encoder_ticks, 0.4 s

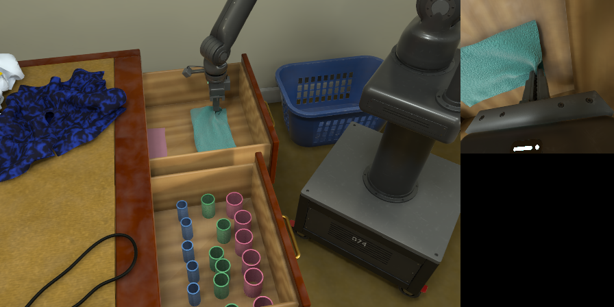R joints -5 70 34 93 -64 39 -146, 575 285 34, 4 -3 -100, 65 -75 4, 4. Camera -87 1171 977, 39 -57 -73, -83 -56 0
1996,2845,2440,3103,1318,2488,387,4

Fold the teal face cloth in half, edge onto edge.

1997,2841,2437,3111,1316,2483,396,26
